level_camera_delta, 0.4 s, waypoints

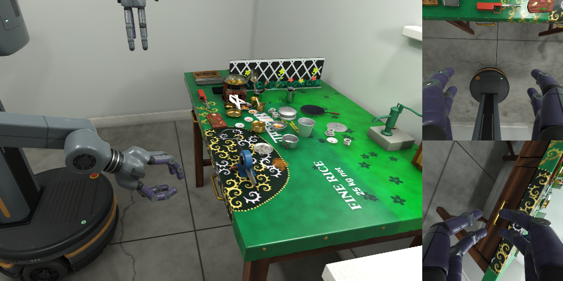R -114 545 623, 68 64 36, 41 -74 54, 33, tips 22 -30 175, 22 22 173, -22 22 173, -22 -22 173. L -265 248 1062, 0 100 0, 20 0 -98, 151, tips 22 88 176, 22 -88 176, -22 -88 176, -22 88 176. Camera 1268, 0 54 84, 100 0 0

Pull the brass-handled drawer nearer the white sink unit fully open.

R532525522533539478512t500498501i500511502m500510502r500490502 L500500500
